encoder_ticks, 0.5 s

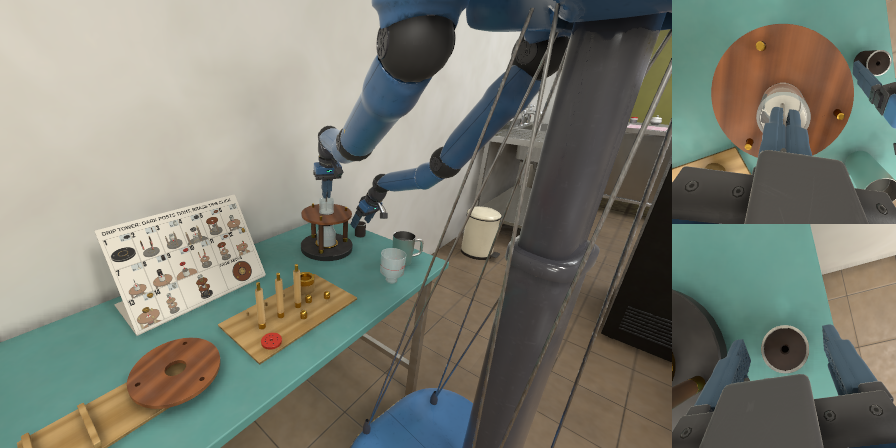R joints 5 30 40 6 -42 -13, 680 -253 65, 47 3 -88, 7 -100 0, 75. L joints -25 49 40 -1 -79 2, 674 -62 233, 17 -7 -98, -39 -92 0, 4. Torso joints 759. Base. Camera -312 683 662, 71 -57 -41, -62 -78 1
2106,2388,2502,2119,1565,1905,75,1761,2609,2502,2042,1151,2072,4,759,0,0,2048

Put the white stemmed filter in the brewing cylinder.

2106,2388,2503,2119,1565,1905,15,1761,2616,2486,2043,1154,2072,22,759,0,0,2048
